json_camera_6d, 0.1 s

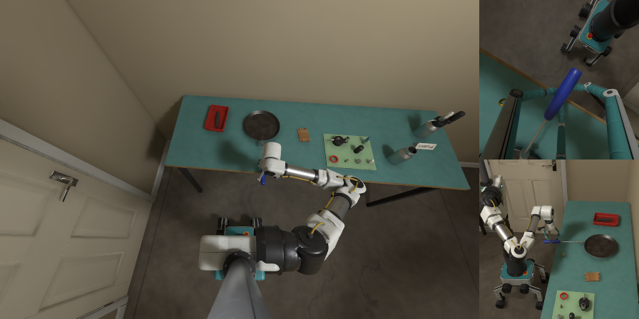R 142 87 1060, 0 41 91, -100 -4 2, 39, tips 0 -10 198, 26 22 200, -26 22 200. Base. Camera 1904, 0 -41 -91
{"arm": {"position": [0.142, 0.087, 1.060], "rotation": [-0.042, 0.912, -0.407, -0.999, -0.036, 0.021], "gripper": 0.039, "thumb": [0.000, -0.010, 0.198], "index": [0.026, 0.022, 0.200], "middle": [-0.026, 0.022, 0.200]}, "base": [0.000, 0.000, 0.000]}

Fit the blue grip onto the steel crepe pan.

{"arm": {"position": [0.143, 0.072, 1.067], "rotation": [-0.042, 0.912, -0.408, -0.999, -0.036, 0.021], "gripper": 0.024, "thumb": [0.000, 0.004, 0.193], "index": [0.026, 0.015, 0.199], "middle": [-0.025, 0.015, 0.199]}, "base": [0.000, 0.000, 0.000]}
